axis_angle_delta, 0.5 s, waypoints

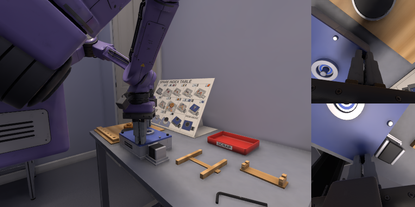R 342 -81 68, 0 -1 -100, 63 -78 1, 8. L 462 55 69, 0 0 -100, 90 43 0, 8. Base. Camera 85 -498 253, 61 78 -14, 79 -62 -2

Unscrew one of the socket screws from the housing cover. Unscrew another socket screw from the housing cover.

right position: -0.1 0.0 0.0; rotation: 0.00 0.01 1.00 76.1; gripper: 0.0
left position: 0.1 -0.1 -0.1; rotation: 0.00 0.00 1.00 75.4; gripper: 0.0
base: 0.0 0.0 0.0
